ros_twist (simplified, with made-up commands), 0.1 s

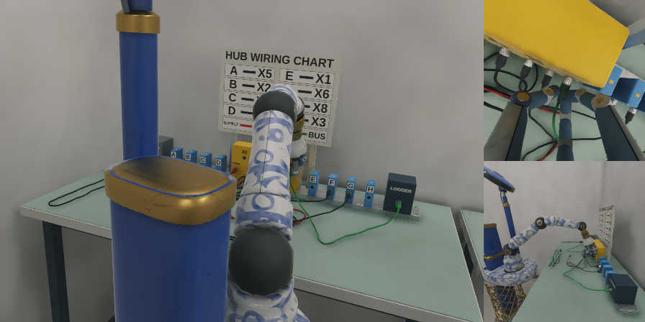R 705 250 107, 38 8 -92, 16 -99 -2, 6, tips 0 -16 147, 5 7 144, -5 6 143. Base. Camera -464 -278 545, 81 50 -31, 54 -84 6

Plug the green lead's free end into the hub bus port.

twist: {linear: {x: 0.000, y: 0.000, z: 0.000}, angular: {x: 0.00, y: 0.00, z: 0.00}}
gripper: {position: 0.017}
thumb: {thumb_x: 0.000, thumb_y: 0.000, thumb_z: 0.000}
index: {index_x: 0.011, index_y: 0.009, index_z: 0.019}
middle: {middle_x: -0.012, middle_y: 0.001, middle_z: 0.008}
cmd_vel: {linear: {x: 0.000, y: 0.000}, angular: {z: 0.00}}
